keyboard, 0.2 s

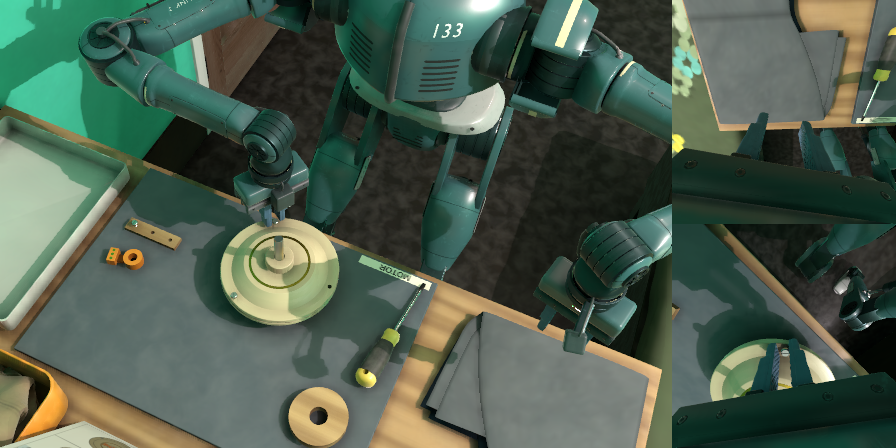R -66 1031 695, -1 100 1, 84 0 54, 14. L 346 913 432, 0 100 0, -77 0 64, 40. Base. Camera 1104, 3 83 55, 100 -4 0

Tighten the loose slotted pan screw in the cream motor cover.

R> d1 w1 e10 x6
